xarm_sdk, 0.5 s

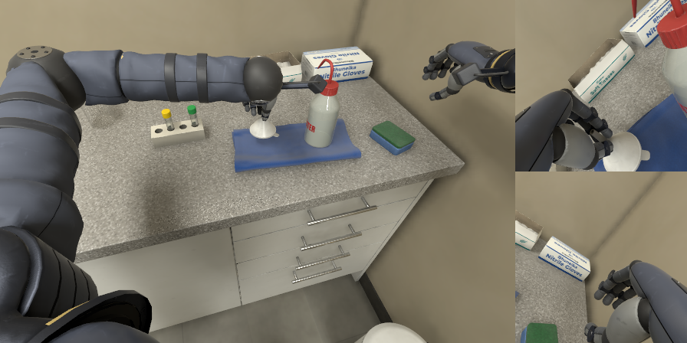R 753 -27 1103, 39 26 -88, 74 49 47, 33, tips 15 23 124, 21 70 125, 4 70 125, -12 71 121, -28 73 109. L 607 296 1007, 19 11 -98, -84 -50 -22, 2, tips 15 -38 124, 21 -54 126, 4 -56 125, -12 -49 121, -27 -51 110. Camera 119 39 1403, 58 33 -74, 49 -87 0
right.set_servo_cartesian([752.8, -26.8, 1102.7, 152.1, 0.1, 123.5])
right.set_gripper_position(288)
right.move_thumb(15.2, 22.8, 124.2)
right.move_index(20.8, 70.3, 125.3)
right.move_middle(4.1, 70.5, 125.2)
right.move_ring(-12.3, 71.0, 121.4)
right.move_little(-27.9, 73.1, 109.0)
left.set_servo_cartesian([606.9, 295.8, 1006.8, -167.6, 0.0, -59.4])
left.set_gripper_position(19)
left.move_thumb(15.0, -38.1, 124.5)
left.move_index(21.4, -54.3, 126.0)
left.move_middle(3.6, -56.3, 125.4)
left.move_ring(-12.1, -48.7, 121.2)
left.move_little(-27.4, -51.3, 109.5)

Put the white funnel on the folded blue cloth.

right.set_servo_cartesian([752.7, -26.3, 1102.6, 152.1, 0.1, 123.5])
right.set_gripper_position(292)
right.move_thumb(15.1, 22.9, 124.2)
right.move_index(20.8, 70.1, 125.2)
right.move_middle(4.1, 71.2, 125.0)
right.move_ring(-12.2, 70.4, 121.3)
right.move_little(-27.8, 73.2, 108.9)
left.set_servo_cartesian([600.7, 281.0, 976.9, -168.0, 0.0, -59.5])
left.set_gripper_position(0)
left.move_thumb(14.5, -44.0, 122.6)
left.move_index(21.1, -51.3, 125.0)
left.move_middle(3.9, -53.7, 124.4)
left.move_ring(-12.1, -48.6, 121.3)
left.move_little(-27.3, -51.3, 109.5)
